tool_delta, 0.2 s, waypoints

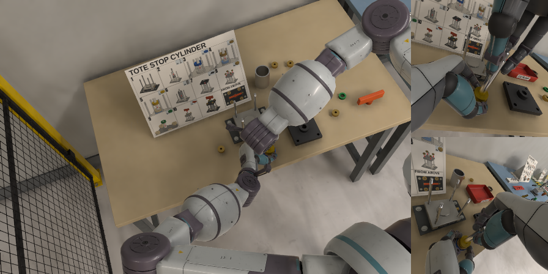R 75 1211 604, 0 100 0, 54 0 84, 7, tips 21 42 154, 34 68 155, 9 70 155. L 68 1316 601, 64 65 41, 55 0 -84, 22, tips 22 -28 153, 22 -85 155, 9 -56 79. Base. Camera 1350, -11 89 45, 99 12 0

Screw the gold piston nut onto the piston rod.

R500501499500501500493t502518494i498493496m499493496 L501501500500500501485t504476494i503521494m500500501 B500500500
